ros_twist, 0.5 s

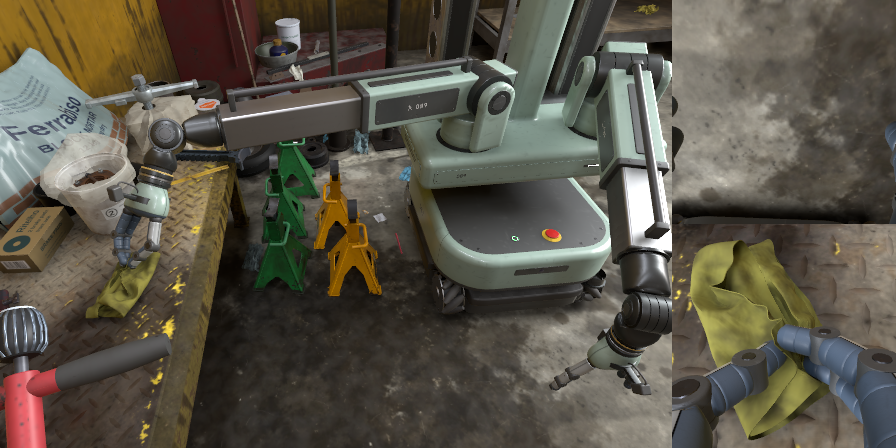R 376 -916 476, 65 -35 -67, -51 -86 -5, 2, tips 0 -7 144, 12 4 143, -12 20 149. L 566 -18 196, 0 0 -100, 0 -100 0, 126, tips 0 75 145, 12 -74 147, -12 -74 147. Camera 916 -546 1024, -73 3 -68, 8 100 -4

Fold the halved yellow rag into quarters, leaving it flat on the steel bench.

right_twist: {linear: {x: -0.012, y: -0.012, z: -0.002}, angular: {x: -0.14, y: 0.09, z: -0.03}}
right_gripper: {position: 0.001}
right_thumb: {thumb_x: 0.000, thumb_y: 0.000, thumb_z: 0.000}
right_index: {index_x: 0.000, index_y: 0.000, index_z: 0.000}
right_middle: {middle_x: 0.000, middle_y: -0.008, middle_z: -0.002}
left_twist: {linear: {x: 0.000, y: 0.000, z: 0.000}, angular: {x: 0.00, y: 0.00, z: 0.00}}
left_gripper: {position: 0.126}
left_thumb: {thumb_x: 0.000, thumb_y: 0.000, thumb_z: 0.000}
left_index: {index_x: 0.000, index_y: 0.000, index_z: 0.000}
left_middle: {middle_x: 0.000, middle_y: 0.000, middle_z: 0.000}
